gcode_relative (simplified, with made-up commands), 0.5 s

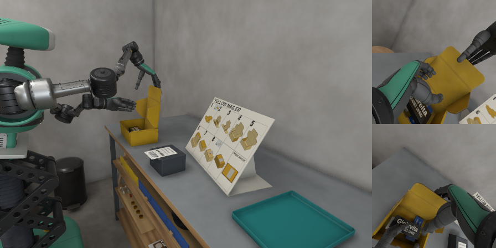R 645 1 1061, -8 1 -100, 99 -10 -8, 96, tips 15 -12 123, 21 106 124, 4 106 125, -12 107 122, -27 101 104. L 556 5 969, 79 -56 -25, -58 -82 0, 57, tips 15 -11 124, 21 -83 125, 4 -83 125, -13 -83 122, -27 -83 111. Base. Camera 162 -1105 1224, 54 79 -29, 83 -55 4

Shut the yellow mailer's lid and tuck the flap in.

T1 G91 G1 X-0.2 Y0.0 Z0.3 A0.0 B0.0 C0.0 S95.6
T2 G91 G1 X44.1 Y-28.0 Z13.4 A-0.7 B-0.6 C8.0 S57.4
